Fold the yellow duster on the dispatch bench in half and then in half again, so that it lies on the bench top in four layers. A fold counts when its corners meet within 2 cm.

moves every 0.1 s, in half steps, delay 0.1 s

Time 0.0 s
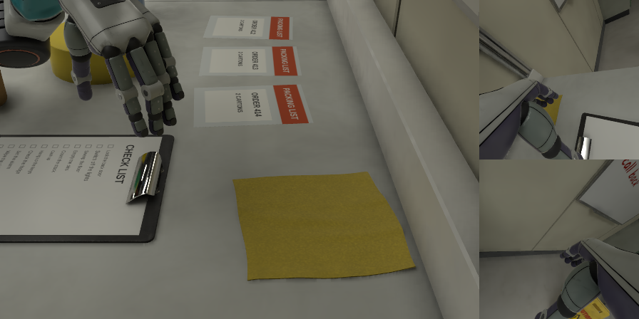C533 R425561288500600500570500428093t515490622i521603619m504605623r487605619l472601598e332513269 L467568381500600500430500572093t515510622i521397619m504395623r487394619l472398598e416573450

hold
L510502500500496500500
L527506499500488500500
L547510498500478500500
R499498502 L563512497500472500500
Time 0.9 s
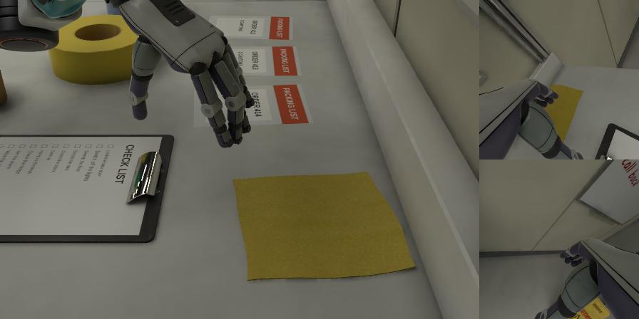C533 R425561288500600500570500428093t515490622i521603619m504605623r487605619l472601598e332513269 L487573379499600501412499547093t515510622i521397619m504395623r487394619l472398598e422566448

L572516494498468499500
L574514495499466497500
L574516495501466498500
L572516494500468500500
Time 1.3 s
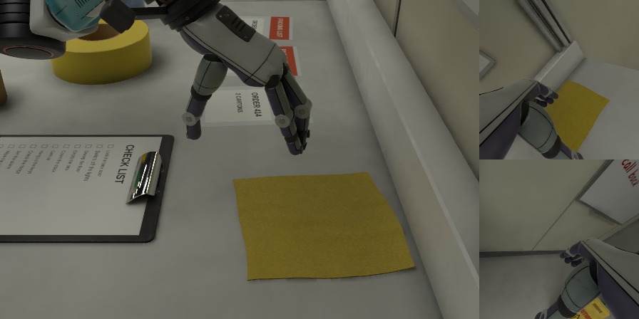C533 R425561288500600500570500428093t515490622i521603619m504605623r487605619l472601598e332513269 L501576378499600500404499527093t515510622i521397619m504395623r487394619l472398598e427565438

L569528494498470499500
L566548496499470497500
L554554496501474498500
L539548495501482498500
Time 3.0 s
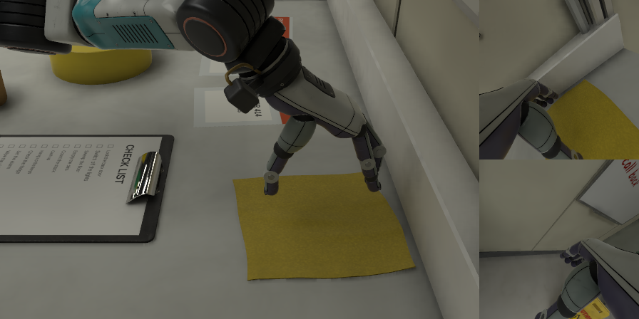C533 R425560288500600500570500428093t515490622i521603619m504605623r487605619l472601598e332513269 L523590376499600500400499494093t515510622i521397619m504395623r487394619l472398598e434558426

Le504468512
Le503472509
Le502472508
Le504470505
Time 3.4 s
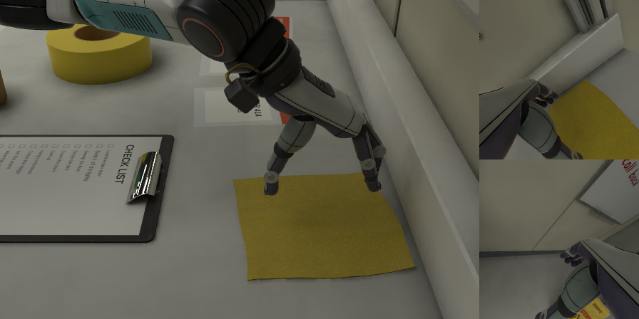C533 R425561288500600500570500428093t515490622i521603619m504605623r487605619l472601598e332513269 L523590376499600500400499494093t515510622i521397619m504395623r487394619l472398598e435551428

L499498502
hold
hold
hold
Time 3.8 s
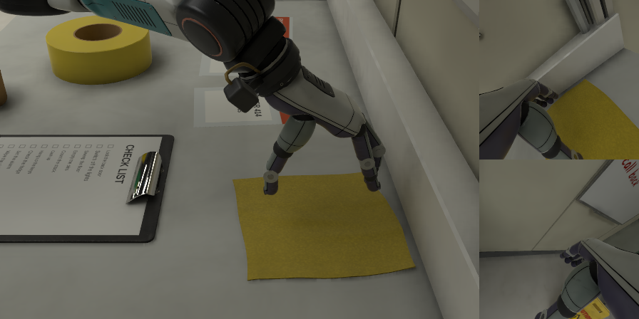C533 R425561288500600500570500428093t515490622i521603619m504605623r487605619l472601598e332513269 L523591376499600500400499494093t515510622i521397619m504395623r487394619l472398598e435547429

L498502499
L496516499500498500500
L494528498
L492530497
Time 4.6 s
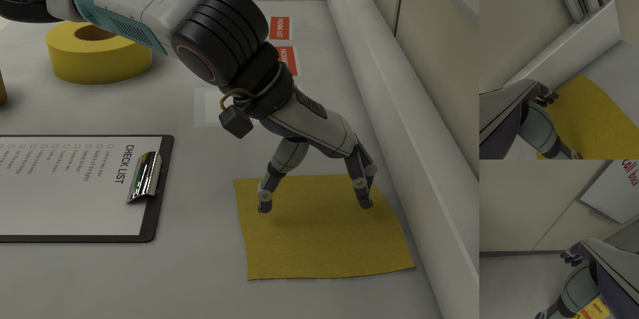C533 R425560288500600500570500428093t515490622i521603619m504605623r487605619l472601598e332513269 L521596376499600500400499493093t515510622i521397619m504395623r487394619l472398598e435549430

L500504500
L499504502
L497504501
L497504501
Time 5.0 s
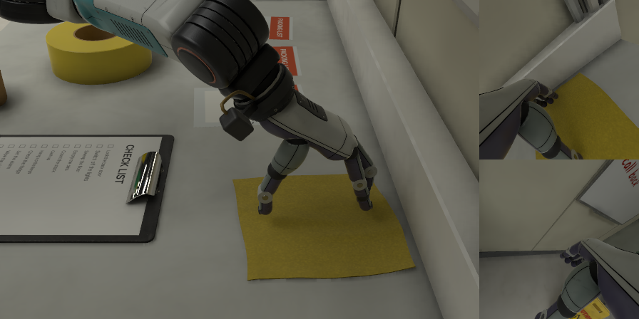C533 R425561288500600500570500428093t515490622i521603619m504605623r487605619l472601598e332513269 L521597376499600500400499493093t515510622i521397619m504395623r487394619l472398598e435549430

L500504500
hold
L500500500
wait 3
L498500499
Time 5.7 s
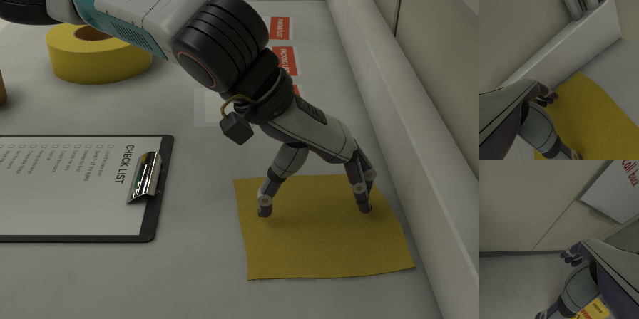C533 R425561288500600500570500428093t515490622i521603619m504605623r487605619l472601598e332513269 L521598376499600500400499493093t515510622i521397619m504395623r487394619l472398598e435550429

L500504500
L499504502
L499504502
hold
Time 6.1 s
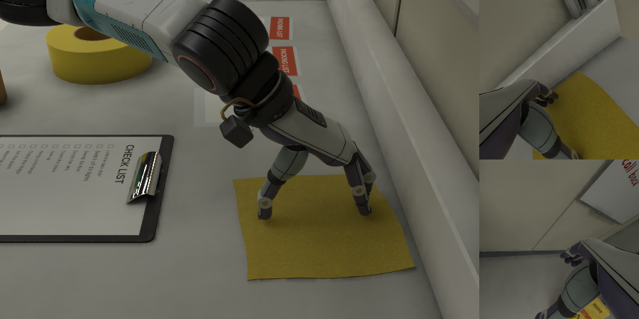C533 R425561288500600500570500428093t515490622i521603619m504605623r487605619l472601598e332513269 L521599376499600500400499493093t515510622i521397619m504395623r487394619l472398598e435550429

hold
hold
L491500499
L478502500
L466502501
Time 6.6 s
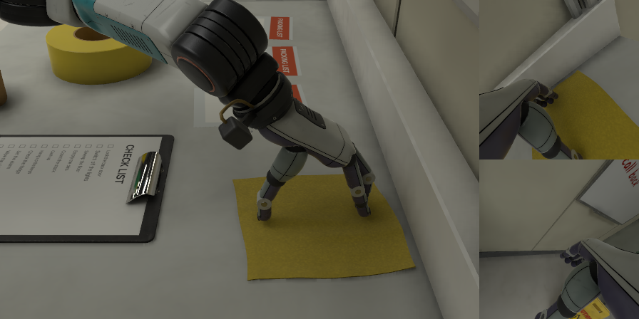C533 R425561288500600500570500428093t515490622i521603619m504605623r487605619l472601598e332513269 L520599376499600500400499493093t515510622i521397619m504395623r487394619l472398598e434550430

L454504500
L454504500
L463504501500500500500
L477504501
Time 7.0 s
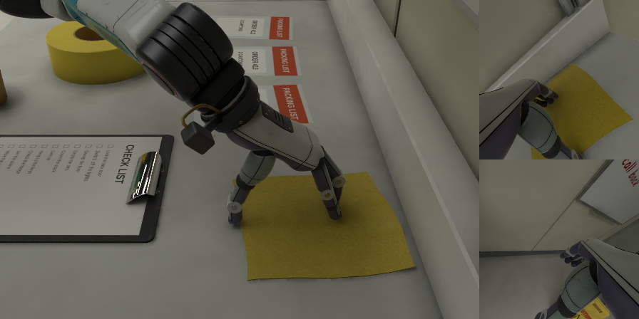C533 R425561288500600500570500428093t515490622i521603619m504605623r487605619l472601598e332513269 L513600376499600500400499493093t515510622i521397619m504395623r487394619l472398598e432549437

hold
hold
L500498500
L510492500
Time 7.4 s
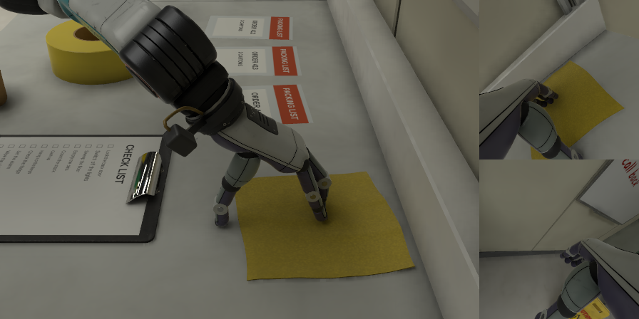C533 R425561288500600500570500428093t515490622i521603619m504605623r487605619l472601598e332513269 L509601376500600500400500493093t515510622i521397619m504395623r487394619l472398598e431549439

L526486501
L543488501
L552494502498500499500
L542504502
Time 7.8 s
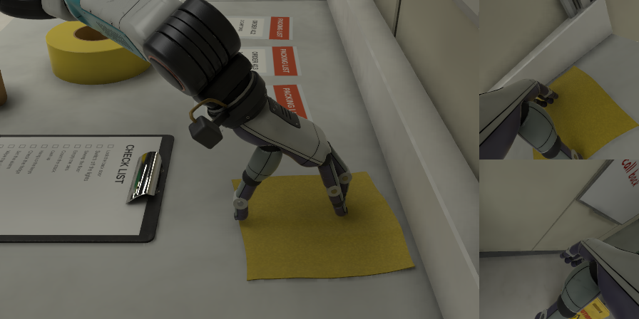C533 R425560288500600500570500428093t515490622i521603619m504605623r487605619l472601598e332513269 L516599376499600500400499493093t515510622i521397619m504395623r487394619l472398598e433549435

L526510501
L513506499
hold
hold
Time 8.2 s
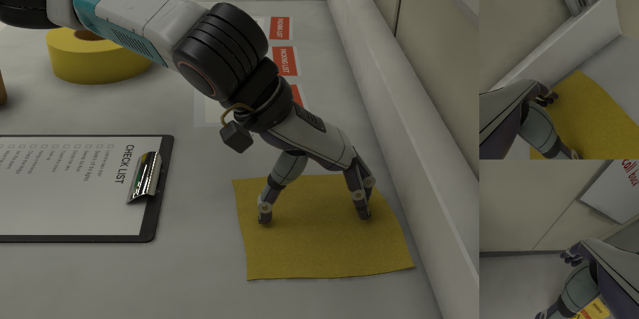C533 R425561288500600500570500428093t515490622i521603619m504605623r487605619l472601598e332513269 L521601376499600499400499493093t515510622i521397619m504395623r487394619l472398598e434551430

hold
hold
L499502502
L499504502
L500504500
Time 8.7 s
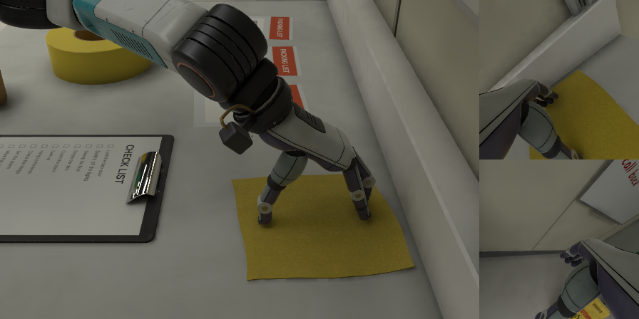C533 R425561288500600500570500428093t515490622i521603619m504605623r487605619l472601598e332513269 L521601376500600499400500493093t515510622i521397619m504395623r487394619l472398598e434551430

L500504500
hold
R500500500
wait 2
L493504500
L480504501
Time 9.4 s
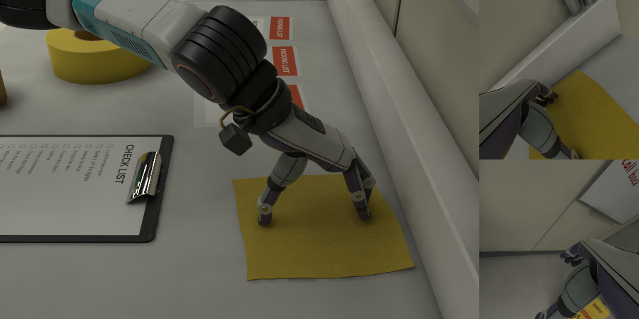C533 R425561288500600500570500428093t515490622i521603619m504605623r487605619l472601598e332513269 L521601376500600500400500493093t515510622i521397619m504395623r487394619l472398598e434551430

L466504501501500503500
L453504502
L451504501
L460504502m500502501
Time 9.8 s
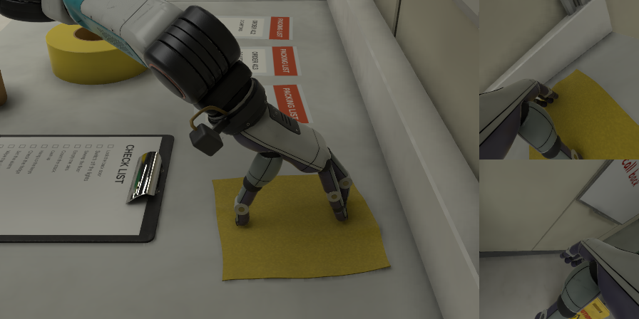C533 R425561288500600500570500428093t515490622i521603619m504605623r487605619l472601598e332513269 L513601376500600500400500493093t515510622i521397619m504394623r487394619l472398598e433550435

L473504501501500503500
hold
hold
Lm500503501
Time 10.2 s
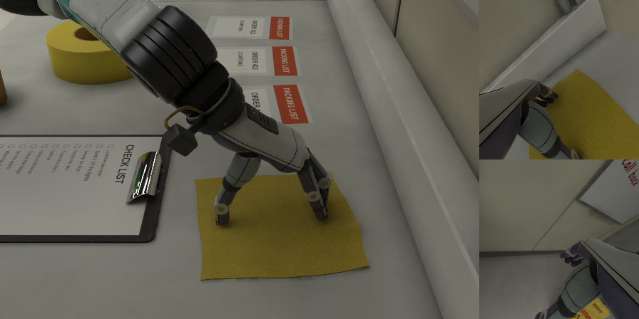C533 R425561288500600500570500428093t515490622i521603619m504605623r487605619l472601598e332513269 L509601376500600500400500493093t515509622i521397619m504393623r487394619l472398598e431549439

hold
L497502501
L500494500t500501500m500504500
L504484501t500497500i500503501m500505500r500504500l500502501
L507474500t500493500i500506502m500507500r500507500l500505503
L512474501500502500500t500489500i500509503m500508500r500510500l500507504
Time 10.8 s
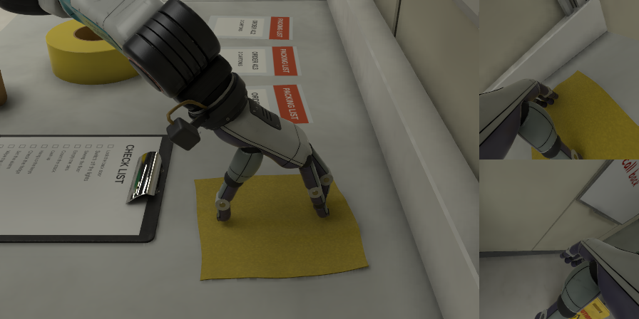C533 R425561288500600500570500428093t515490622i521603619m504605623r487605619l472601598e332513269 L509600376499600500400499493093t515510622i521397619m504397623r487395620l472399599e431549438

L521482502t500489500i500510503m500510500r500510500l500506503
L528492502t500489500i500510502m500511500r500511500l501507503
L530498501t500489500i500511501m500511500r500511500l501508503
L530500501t500490500i500511501m500511500r500511500l501509503
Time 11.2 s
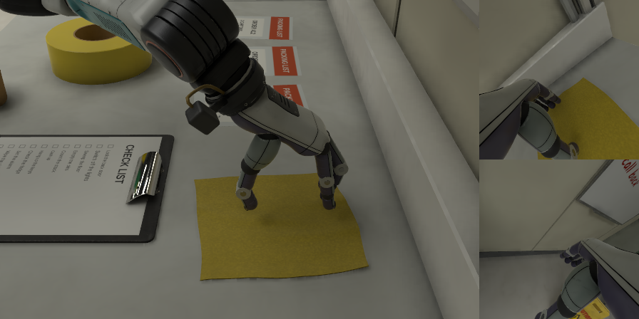C533 R425561288500600500570500428093t515490622i521603619m504605623r487605619l472601598e332513269 L515596376499600500400499494070t515495622i521410623m504410623r488410620l472408603e433549436

L530502501t500493500i500511500m500511500r500511500l500510503
L530502501t500494500i500511500m500511500r500511500l500509502
L532502500t500495500i500510500m500511500r500511500l500509502
L530502501t500494500i500504500m500506500r500505500l500509501
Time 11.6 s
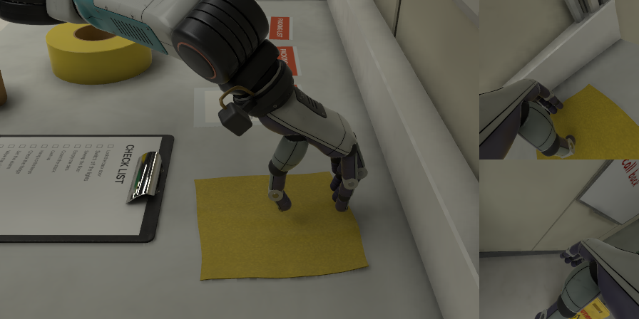C533 R425561288500600500570500428093t515490622i521603619m504605623r487605619l472601598e332513269 L522596376498600500400498494046t515485622i521424623m504424623r488424620l472420607e434550430

L530502501t500493500i500505500m500505500r500505500l500507501
L528500502t500492500i500503500
L521500502t500496498i500506499m500504499
L512502501t502477492i499515497m500508497
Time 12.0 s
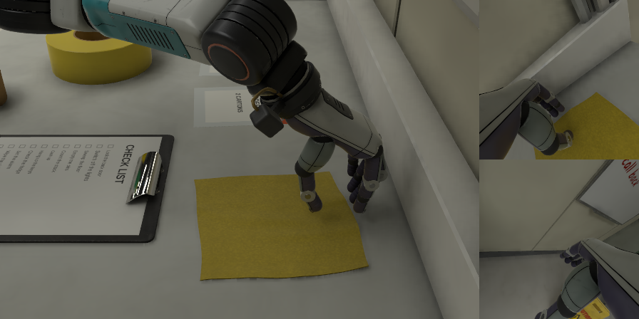C533 R425561288500600500570500428093t515490622i521603619m504605623r487605619l472601598e332513269 L528597376498600500400498494032t515477622i521430623m504430623r488430620l472428608e436551424

L504500501t500499500i500499500m500499500
Lt500494499i500501500m500501500
Lt499509503i500494501m500498501r500502500
Lt499503501i500497500m500499500l500502500
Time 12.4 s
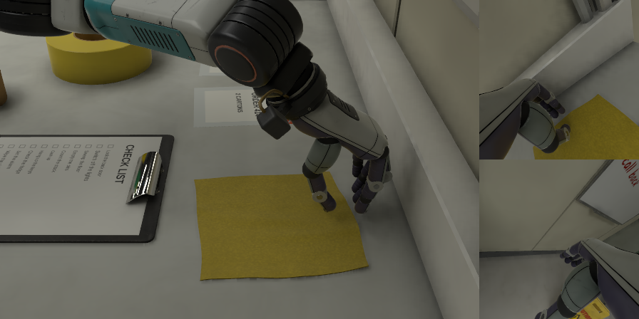C533 R425561288500600500570500428093t515490622i521603619m504605623r487605619l472601598e332513269 L529597376499600500400499494021t516469620i521434622m504433622r488430620l472428608e437551422

Lt500497500i500501500m500501500
Lt500501501i500498500m500500501l500499500
Lt500498500i500499500m500501500l500501500
Lt501489497i500505499m500504499
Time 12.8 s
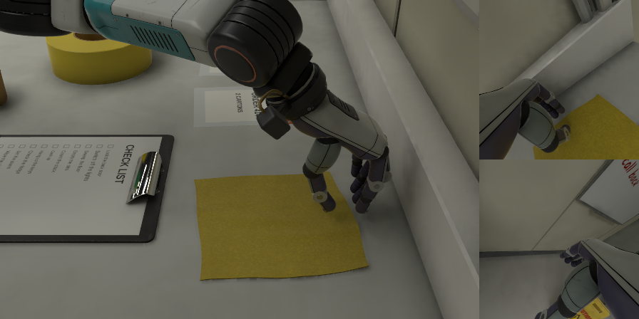C533 R425561288500600500570500428093t515490622i521603619m504605623r487605619l472601598e332513269 L529597376499600500400499494022t515470621i521433622m504433623r488432620l472429608e437551422

Lt500501501i500501501m499500500
L500500500t500497499i500500501m500501500
L498512499t499507502m500498501
L497522498499498497500i500499500
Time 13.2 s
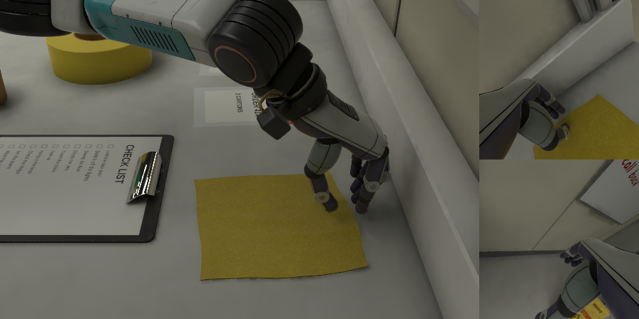C533 R425561288500600500570500428093t515490622i521603619m504605623r487605619l472601598e332513269 L529598376499600500400499494018t515467621i521433623m504434623r488432620l472431608e437551422

L498520499
hold
Lm500499500
Lt500502501
L499504502
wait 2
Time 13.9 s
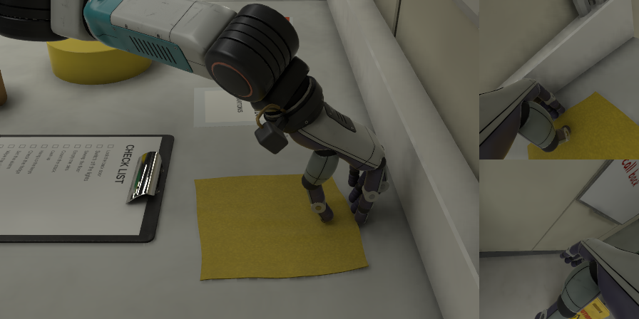C533 R425561288500600500570500428093t515490622i521603619m504605623r487605619l472601598e332513269 L529601376500600500400500493023t515470622i521433623m504433623r488432620l472431608e436552422

Lt500503501
hold
Lt500504501
Lt500500501i500504500m500502500r500503500
Lt500496500i500507499m500505500r500506500l500503500
L498506499m500505500
Lt500495500i500505499m500505500r500506500l500503500
Lt500495500m500505500r500506500l500505500
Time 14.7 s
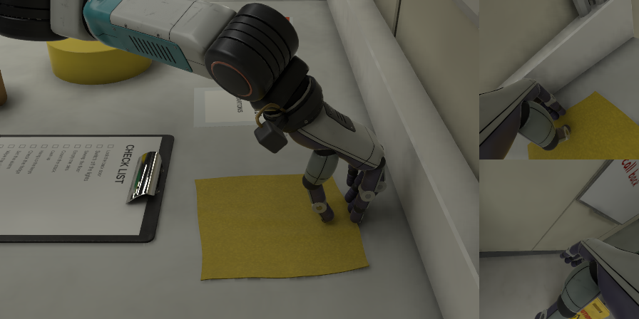C533 R425560288500600500570500428093t515490622i521603619m504605623r487605619l472601598e332513269 L529601376500600500400500493016t515469622i521439622m504437623r488437620l472433608e436552422

L502508501t500495500m500505500r500506500l500507500
Lt500495500m500506500r500506500l500507500
Lt500495500m500506500r500506500l501507499
Lt500494500m500506500r500506500l501507499
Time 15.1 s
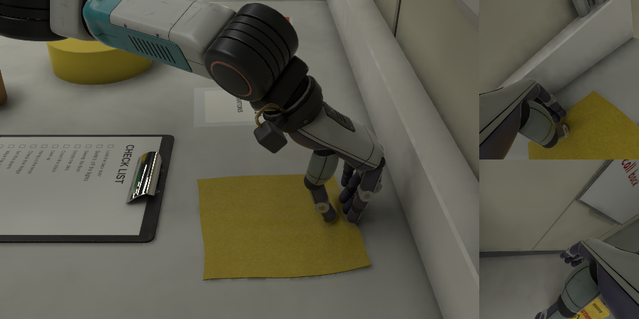C533 R424560288500600500570500428093t515490622i521603619m504605623r487605619l472601598e332513269 L529601376500600500400500493009t515466622i521441622m504443623r488444620l472440608e436552422

L501508503t500493499i500495501m500506500r500506500
Lt500493499m500506500l500502500
L502506501t500493500l500503499
Lt500494499l500504499
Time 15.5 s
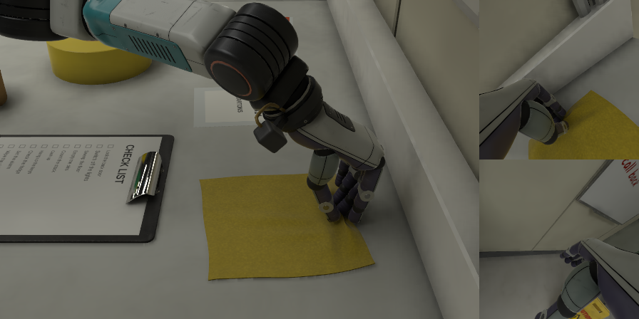C533 R425561288500600500570500428093t515490622i521603619m504605623r487605619l472601598e332513269 L529601376500600500400500493003t515461623i521438623m504450624r488451620l473446607e436552422

L500508500t500492499
Lt501495498i500501500r500498500l500499500
Lt501490496i500504499m501505497l500499500
Lt502486494i500506499m501506497r500499500
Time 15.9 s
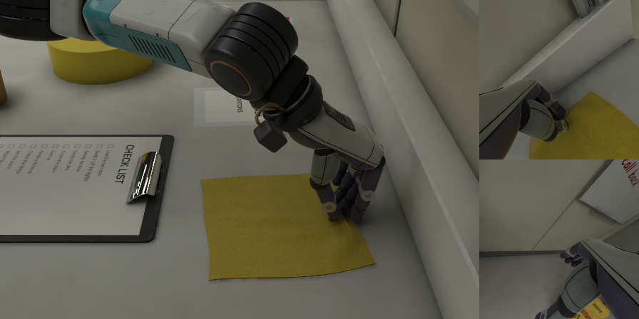C533 R424560288500600500570500428093t515490622i521603619m504605623r487605619l472601598e332513269 L529600376500600500400500493002t514460624i521436623m503449625r488452620l473450606e436552422

hold
hold
Lt499491497
hold
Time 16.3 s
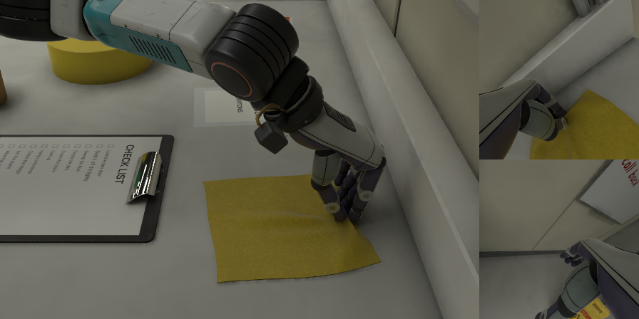C533 R425560288500600500570500428093t515490622i521603619m504605623r487605619l472601598e332513269 L529601376500600500400500493000t517456622i521441622m504450624r488451620l472449606e436552422

L497506501501502498500
L492500502501502488500t499491496r500501500
L484492501501500477500
L477484501501500470500
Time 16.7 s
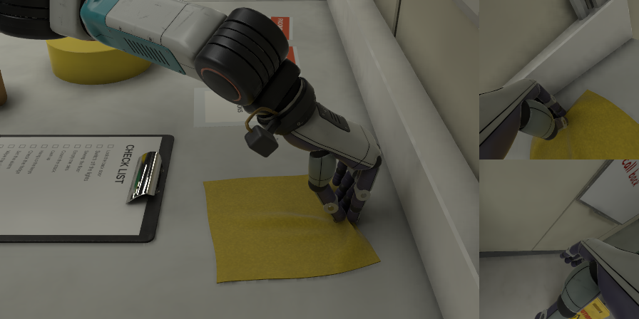C533 R425561288500600500570500428093t515490622i521603619m504605623r487605619l472601598e332513269 L528600376507600501400507493000t517455622i521440622m504450624r488451620l472449606e436553425

L472480498503500468500i500503499
L468484497503500468500
L463486497501500470500
L461488497501500470500
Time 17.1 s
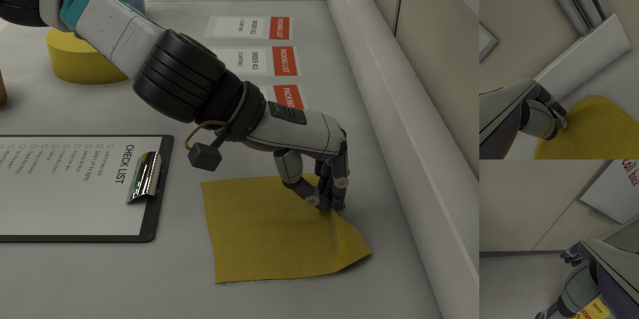C533 R425561288500600500570500428093t515490622i521603619m504605623r487605619l472601598e332513269 L523597376531595502405532494000t517455622i521440622m504450624r488451620l472449606e432552436

L461488497503500471500
L459490496502500472500
L455492496502500472500
L452494496501500477500
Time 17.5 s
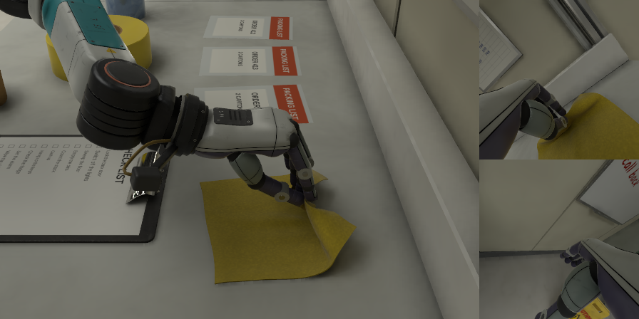C533 R425561288500600500570500428093t515490622i521603619m504605623r487605619l472601598e332513269 L516594375550587503414550494000t517454622i521440622m504450624r488451620l472449606e429551444

L453496497502500482500
L456500497502500487500
L459502496501500491500
L465506498502500494500
